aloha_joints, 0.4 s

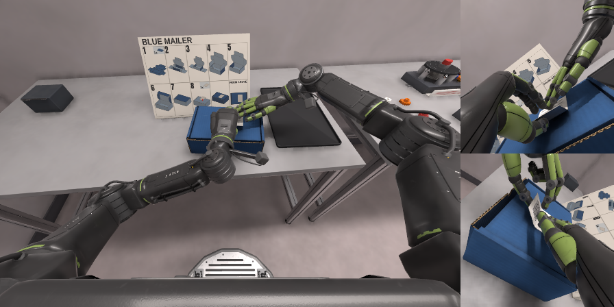R joints 80 32 -81 62 125 -68 -66, 568 -107 881, -4 20 -98, 6 98 19, 29, tips 56 104 74, 27 142 99, 4 153 102, -18 145 97, -40 122 85. L joints 43 17 -66 118 -27 -82 65, 522 -7 931, 72 -6 -70, -69 6 -72, 12, tips 15 -33 124, 24 -60 125, 6 -60 125, -10 -40 66, -21 -39 59. Torso joints 350. Base. Head 0 52. Camera 98 -1 1311, 61 0 -79, 0 -100 0
[0.758, 0.305, -1.155, 2.057, -0.479, -1.423, 1.140, 0.13, 0.015, -0.033, 0.124, 0.024, -0.060, 0.125, 0.006, -0.060, 0.125, -0.010, -0.040, 0.066, -0.021, -0.039, 0.059, 1.391, 0.559, -1.408, 1.073, 2.181, -1.186, -1.156, 0.30, 0.056, 0.104, 0.074, 0.027, 0.142, 0.099, 0.004, 0.153, 0.102, -0.018, 0.145, 0.097, -0.040, 0.122, 0.085, 0.350, 0.000, 0.000, 0.000, -0.001, 0.908]

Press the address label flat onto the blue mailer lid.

[0.758, 0.306, -1.154, 2.057, -0.478, -1.423, 1.140, 0.14, 0.014, -0.031, 0.125, 0.023, -0.060, 0.125, 0.006, -0.060, 0.125, -0.010, -0.040, 0.066, -0.021, -0.039, 0.059, 1.375, 0.560, -1.405, 1.073, 2.176, -1.179, -1.166, 0.30, 0.056, 0.104, 0.074, 0.027, 0.144, 0.096, 0.004, 0.153, 0.103, -0.018, 0.144, 0.098, -0.040, 0.123, 0.085, 0.350, 0.000, 0.000, 0.000, -0.001, 0.908]
